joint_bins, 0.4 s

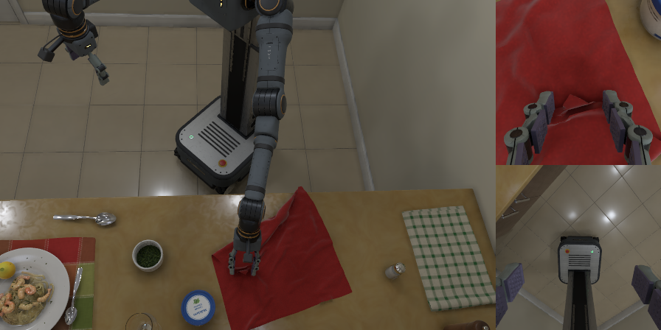R joints 106 -23 11 7 -115 25, 608 27 406, 0 0 -100, 0 -100 0, 106. L joints 50 36 29 18 -54 11, 640 635 31, 41 31 -86, 64 -77 2, 52. Torso joints 809. Camera 918 759 1295, -39 -24 -89, -66 75 8

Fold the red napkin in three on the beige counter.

127 128 129 128 128 128 255 123 128 133 128 129 131 126 128
